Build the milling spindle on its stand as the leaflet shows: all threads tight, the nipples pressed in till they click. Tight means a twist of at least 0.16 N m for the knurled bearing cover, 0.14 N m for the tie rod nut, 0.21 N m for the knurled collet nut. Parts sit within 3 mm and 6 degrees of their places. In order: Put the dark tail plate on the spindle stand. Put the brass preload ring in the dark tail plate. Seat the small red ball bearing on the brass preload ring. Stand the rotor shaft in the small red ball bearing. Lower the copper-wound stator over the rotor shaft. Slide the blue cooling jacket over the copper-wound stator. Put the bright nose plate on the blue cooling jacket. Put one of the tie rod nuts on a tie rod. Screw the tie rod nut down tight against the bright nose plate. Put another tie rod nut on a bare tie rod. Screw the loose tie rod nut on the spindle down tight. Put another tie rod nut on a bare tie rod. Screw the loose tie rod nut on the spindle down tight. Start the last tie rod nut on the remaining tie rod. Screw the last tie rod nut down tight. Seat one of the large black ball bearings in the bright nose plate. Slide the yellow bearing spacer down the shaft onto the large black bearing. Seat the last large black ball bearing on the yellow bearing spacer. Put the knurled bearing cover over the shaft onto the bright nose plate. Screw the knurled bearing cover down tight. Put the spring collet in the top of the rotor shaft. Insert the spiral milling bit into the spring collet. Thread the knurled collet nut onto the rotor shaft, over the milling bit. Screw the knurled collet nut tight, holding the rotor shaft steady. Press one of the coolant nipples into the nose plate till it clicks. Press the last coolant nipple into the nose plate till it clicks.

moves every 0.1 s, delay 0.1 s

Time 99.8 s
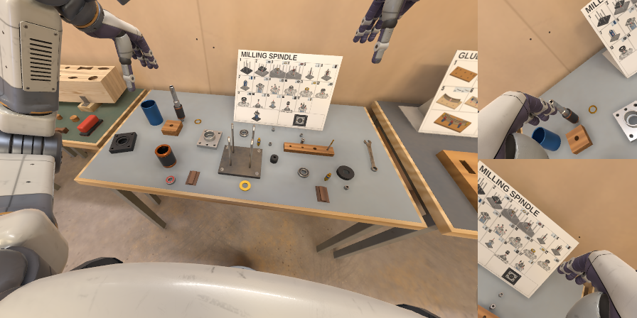C552 R576536359500600500512500599096t515488623i521606624m504606625r487607622l472604602e621536287 L442553359500600500488500401096t515512623i521394624m504394625r487393622l472396602e395568307

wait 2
Li501500500r500511501l500502501
Li502500500m501500500r500542494l502524507
Li502500500m502500500r502563467l506554496
Lm502500500r503550448l507560468
Ll505538455
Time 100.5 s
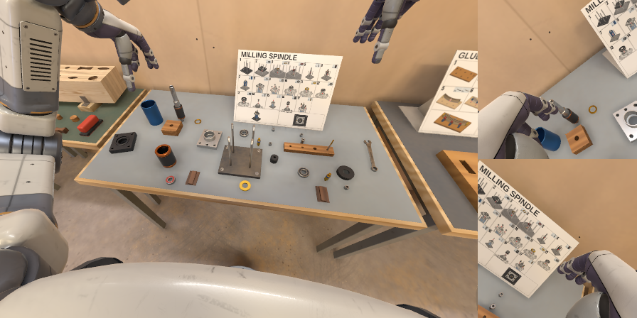C552 R576536359500600500512500599096t515488623i521606624m504606625r487607622l472604602e621536287 L442552359500600500488500401096t515512623i523395624m505394625r488451602l476439605e395568307

Ll501511465
Ll500500486
Lr500500498l500498495
Lr500499496l501499497
R498501500500500502500 Lr500499496
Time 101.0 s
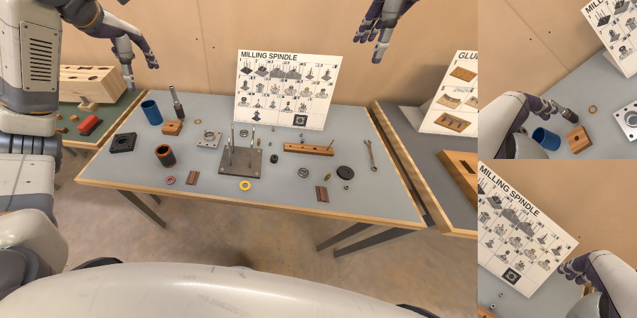C552 R576536359500600500512500599096t515488623i521606624m504606625r487607622l472604602e621536287 L442552359500600500488500401096t515512623i523394624m506394625r490461570l479461561e395568307

R495502500500500505500 Lr500500498l500500499
R492503501500500507500e502501498 Lr500500499
R489503501499500510500e503502497
R486503501499500514500e503505498
R483503500498500518500e504506497
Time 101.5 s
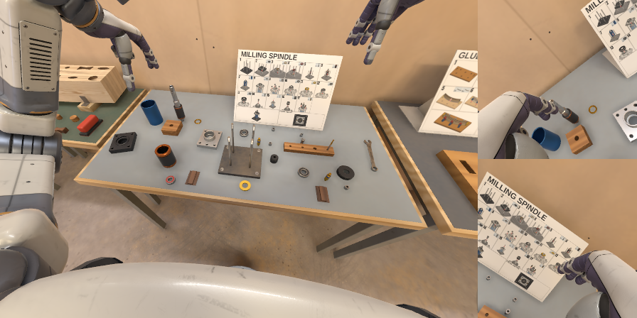C552 R571537359488599499512502599096t515488623i521606624m504606625r487607622l472604602e622537287 L442552359500600500488500401096t515512623i523394624m506394625r490460566l479461560e395568307

R480502499497500521500e505507496
R478500499496501524500e505507496
R475496498495502528500e506508495
R475493496494503531500e508509492
R475488495492504534500e508509492
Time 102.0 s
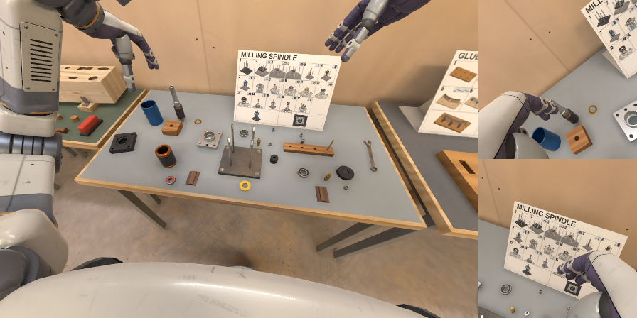C552 R558537358447585493510514598096t515488623i521606624m504606625r487607622l472604602e624541285 L442553359500600500488500401096t515512623i523394624m506394625r490460566l479461560e395568307

R477482495489505537500e507510493
R481476496486506540500e508510491
R486470496483507543500e508511491
R493464498480507545500e509511489
R501459501476508548500e509511488
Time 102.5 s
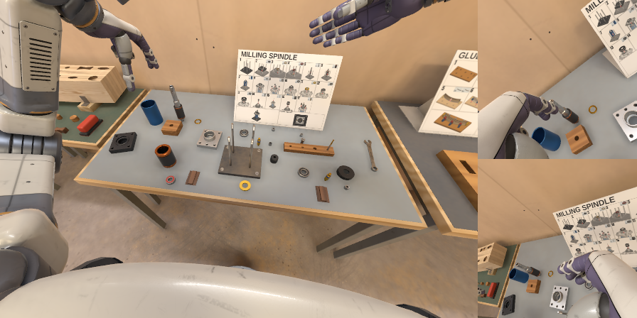C552 R546522355405527487500543590096t515488623i521606624m504606625r487607622l472604602e629546281 L442552359500600500488500401096t515512623i523394624m506394625r490460566l479461560e395568307

R511457505473508549500e508512489
R523457510471507551500e509513488
R534458515469507553500e509512486
R543464518467505553500e508512487
R545471519468503553500e506514489
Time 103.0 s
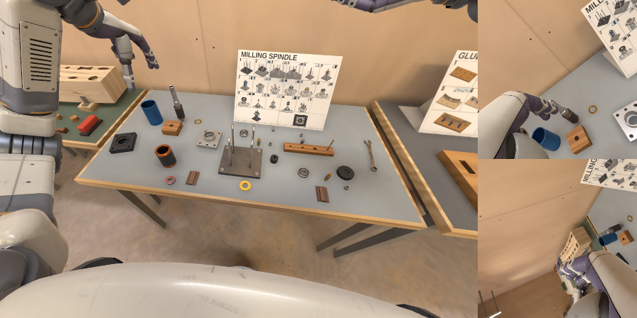C552 R557497361421440511458566562096t515488623i521606624m504606625r487607622l472604602e633551275 L442553359500600500488500401096t515512623i523394624m506394625r490460566l479461560e395568307

R541480518469501553500e504515492
R528492515471498551500e501518496
R513505512473497547500e498522500
R500517509473496541500e495524503
R492529507471496537500e494527503
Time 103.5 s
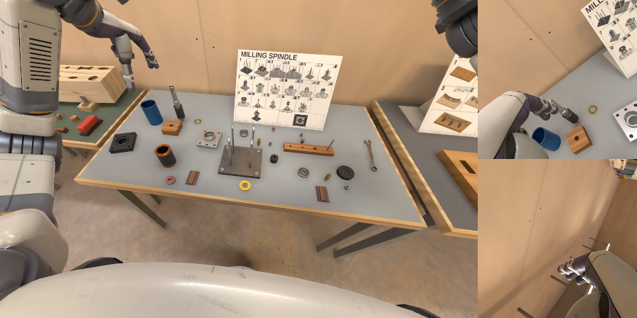C552 R575490371492416554410529531096t515488623i521606624m504606625r487607622l472604602e634559271 L442552359500600500488500401096t515512623i523394624m506394625r490460566l479461560e395567307

R492538507468497534500e493524504
R498546509465498531500e494521502
R509547511463500531500e497514499
R520547511462502532500e499507498
R529545510463506533500e501501498
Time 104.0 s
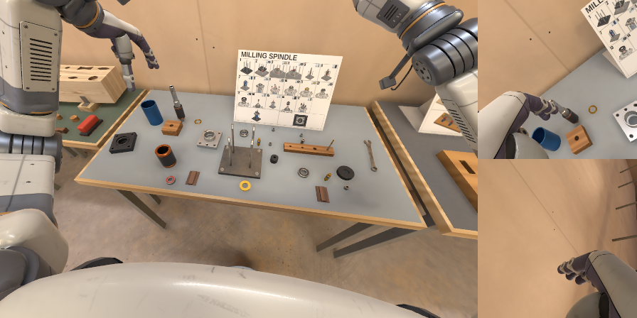C552 R576514377527471592404487524096t515488623i521606624m504606625r487607622l472604602e632571272 L442553359500600500488500401096t515512623i523394624m506394625r490460566l479461560e395568307

R535543507464510534500e502498498
R536540501465512535500e502495498
R533538494467513533500e503494497
R529536488469514531500e503494497
R524533484471515529500
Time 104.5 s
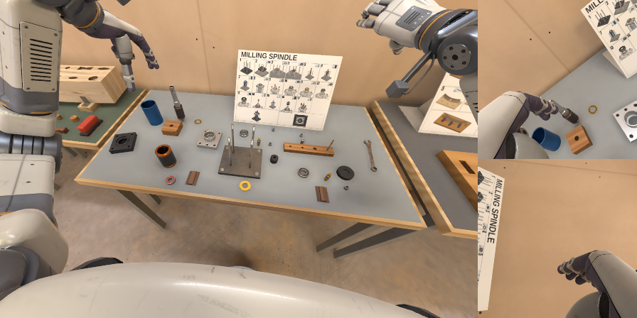C552 R594539377537549579429460558096t515488623i521606624m504606625r487607622l472604602e633570271 L442553359500600500488500401096t515512623i523394624m506394625r490460566l479461560e395568307

R520530481473515527500
R516527479475515524500
R514524477477515521500
R511521476479514518500
R509518477481513515500
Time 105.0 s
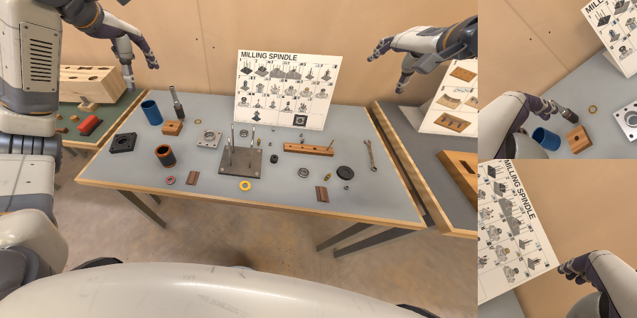C552 R603555365521590538466470589096t515488623i521606624m504606625r487607622l472604602e634568269 L442553359500600500488500401096t515512623i523394624m506394625r490460566l479461560e395568307

R508515478482512513500
R507512480484511511500
R506509483487509509500
R504507486490507507500
R503505488492506506500
